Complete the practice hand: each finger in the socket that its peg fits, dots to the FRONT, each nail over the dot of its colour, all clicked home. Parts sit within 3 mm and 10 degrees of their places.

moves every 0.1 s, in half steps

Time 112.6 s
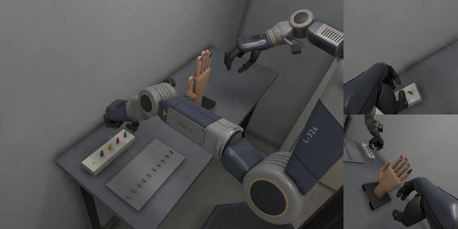C544 R569623437472596503404472502030t515524624i524569625m506569625r490540566l479539559e651588375 L479646381496599509584509447007t518469606i518437608m506456574r490460566l479461559e554591303

hold
hold
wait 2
L502498501
hold
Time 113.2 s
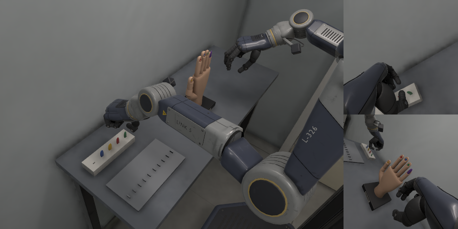C544 R569623437472596503404472502030t515524624i524569625m506569625r490540566l479539559e651588375 L479646381497599510584508447007t518469606i518437608m506456574r490460566l479461559e554591303

hold
hold
L501514498
L501530498
L501536498499500502500
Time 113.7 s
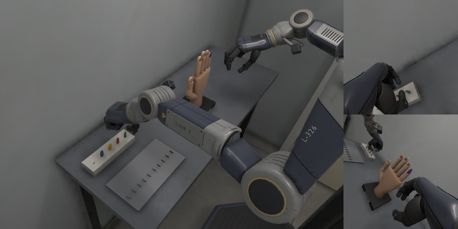C544 R569623437472596503404472502030t515524624i524569625m506569625r490540566l479539559e651588375 L479649381497599509584508447007t518469606i518437608m506456574r490460566l479461559e553591303

L501534498
L501530498
L500522497
L501512498
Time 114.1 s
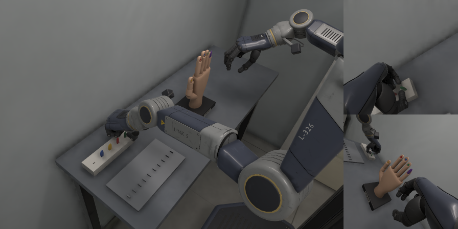C544 R569623437472596503404472502030t515524624i524569625m506569625r490540566l479539559e651588375 L479656381496600509584508446007t518469606i518437608m506456574r490460566l479461559e552591304

hold
hold
hold
L501498498t500495500i501505500
hold
